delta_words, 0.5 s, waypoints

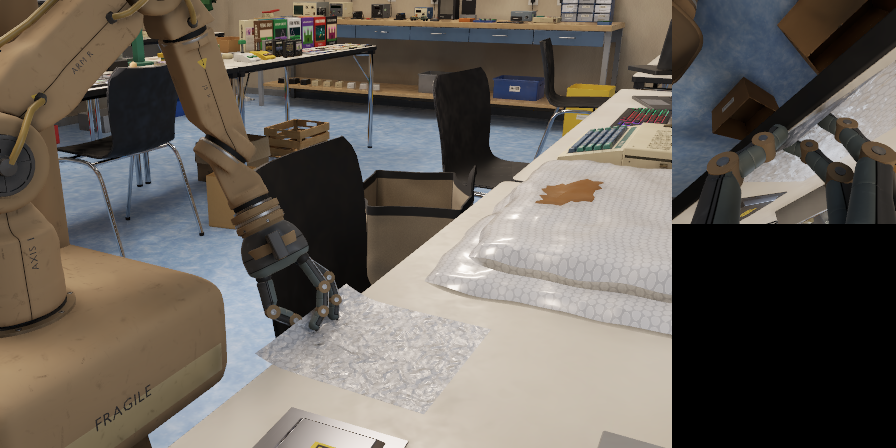R -32 375 737, 43 87 -25, 86 -32 39, 8, tips 0 -4 120, 10 33 124, -10 3 120. Camera 1122, 0 32 95, 100 0 0

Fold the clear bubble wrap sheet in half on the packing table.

R right 22 up 35 near 13 tipaway 6 cw 2 tipleft 10 close 3t500501500i500500500m500498499
